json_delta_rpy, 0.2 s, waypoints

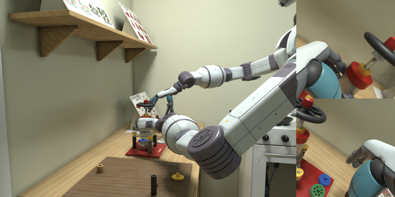R 757 -314 196, 17 4 -98, 96 22 18, 119, tips 21 -14 152, 30 130 154, 6 130 154. L 779 -124 149, 37 -86 -35, -92 -39 0, 42, tips 21 -25 153, 30 -87 154, 5 -87 154. Base. Camera 281 1089 457, 37 -92 -12, -93 -37 -1

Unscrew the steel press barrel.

{"right": {"position": {"x": -0.5, "y": -0.2, "z": -1.3}, "rotation": {"roll": 0.0, "pitch": 0.4, "yaw": -0.4}, "thumb": {"thumb_x": -0.1, "thumb_y": 0.1, "thumb_z": 0.0}, "index": {"index_x": 0.0, "index_y": -0.1, "index_z": 0.1}, "middle": {"middle_x": -0.1, "middle_y": -0.1, "middle_z": 0.0}}, "left": {"position": {"x": -0.7, "y": -2.4, "z": 2.2}, "rotation": {"roll": -0.6, "pitch": -0.4, "yaw": 9.5}, "grip": 0.23, "thumb": {"thumb_x": 3.8, "thumb_y": -35.1, "thumb_z": -9.3}, "index": {"index_x": -0.6, "index_y": 22.1, "index_z": -6.2}, "middle": {"middle_x": 0.7, "middle_y": 11.8, "middle_z": -3.4}}, "base": {"forward": -0.1, "left": -0.1, "turn_left": 0.0}}
